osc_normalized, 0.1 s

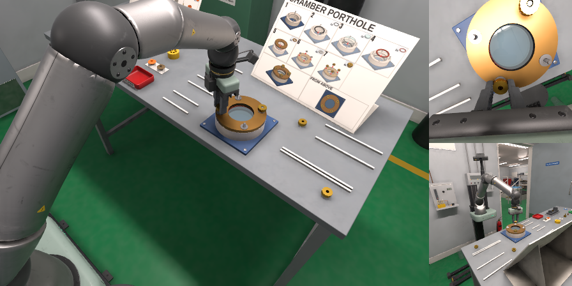R 649 46 82, 0 0 -100, -37 -93 0, 25. Base. Camera 174 -328 621, 50 41 -76, 66 -75 2

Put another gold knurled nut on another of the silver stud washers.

[0.001, 0.001, -0.010, 0.000, 0.000, 0.000, 0.77, 0.000, 0.000, 0.000]
